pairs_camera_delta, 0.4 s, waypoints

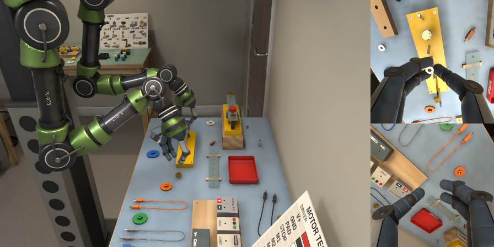R -30 111 1056, 6 86 51, -72 -32 62, 24, tips 0 -21 146, 12 20 146, -12 20 146. L 7 -3 1415, 6 85 52, 93 14 -34, 0, tips 0 9 145, 12 -7 146, -12 -8 147. Base. Camera 851, -5 -86 -51

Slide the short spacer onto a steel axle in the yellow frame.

R: position x=+0 y=+0 z=+0 grip=+1 thumb thumb_x=+0 thumb_y=+0 thumb_z=+0 index index_x=+0 index_y=+0 index_z=+0 middle middle_x=+0 middle_y=+1 middle_z=+0 | L: position x=-2 y=+25 z=-4 rotation rx=-0.4 ry=+0.9 rz=+0.5 thumb thumb_x=+0 thumb_y=-4 thumb_z=-2 index index_x=+0 index_y=+2 index_z=-1 middle middle_x=+0 middle_y=+6 middle_z=-2 | base forward=+0 left=+0 turn_left=+0.0
